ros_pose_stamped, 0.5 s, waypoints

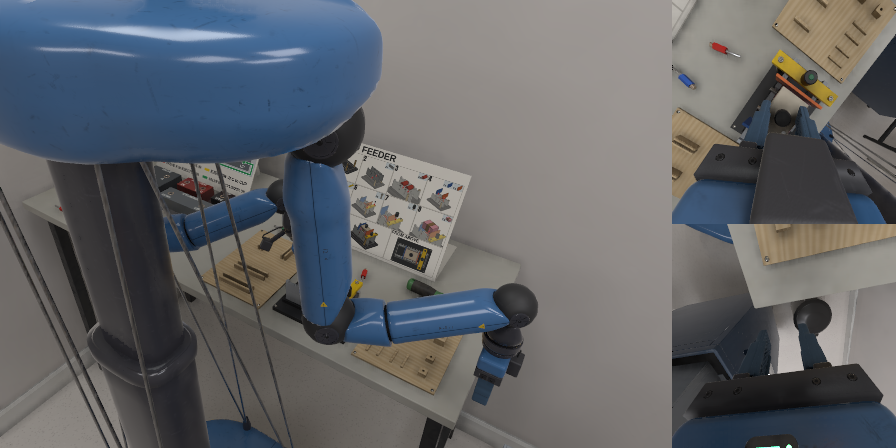R 229 -519 76, 0 0 -100, 100 0 0, 40. L 303 -104 120, 18 -38 -91, -90 -44 0, 38. Base. Camera -444 -525 855, 73 39 -57, 50 -86 5
right_pose: {position: {x: 0.2291, y: -0.5185, z: 0.0756}, orientation: {x: 0.708, y: 0.706, z: -0.001, w: 0.000}}
right_gripper: {position: 0.0404}
left_pose: {position: {x: 0.3026, y: -0.1039, z: 0.1204}, orientation: {x: 0.827, y: -0.519, z: 0.183, w: 0.115}}
left_gripper: {position: 0.0380}
base: {forward: 0.0000, left: 0.0000, turn_left: 0.000}

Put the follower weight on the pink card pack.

right_pose: {position: {x: 0.2292, y: -0.5185, z: 0.0755}, orientation: {x: 0.708, y: 0.706, z: -0.002, w: 0.000}}
left_pose: {position: {x: 0.3003, y: -0.0994, z: 0.1462}, orientation: {x: 0.827, y: -0.518, z: 0.183, w: 0.115}}
base: {forward: 0.0000, left: -0.0001, turn_left: 0.000}
